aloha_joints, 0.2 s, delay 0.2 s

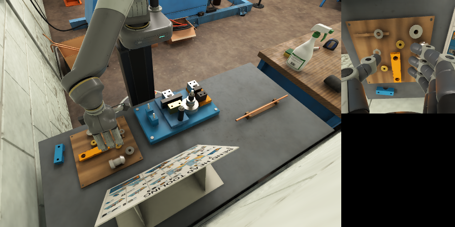R joints 9 47 -36 92 17 61 -67, 561 -330 112, 0 1 -100, 99 -10 0, 59, tips 0 -49 176, 30 33 178, 0 33 178, -30 35 178. Torso joints 840. Base. Camera 967 -287 729, -51 29 -81, 47 88 2
[0.149, 0.825, -0.626, 1.597, 0.292, 1.072, -1.173, 0.39, 0.000, -0.049, 0.176, 0.030, 0.033, 0.178, 0.000, 0.033, 0.178, -0.030, 0.035, 0.178, 0.840, 0.000, 0.000, 0.000]

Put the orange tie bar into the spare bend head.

[0.345, 0.939, -0.565, 1.411, 0.258, 1.113, -1.334, 0.32, 0.000, -0.040, 0.176, 0.030, 0.030, 0.178, 0.000, 0.030, 0.178, -0.030, 0.031, 0.178, 0.840, 0.000, 0.000, 0.000]
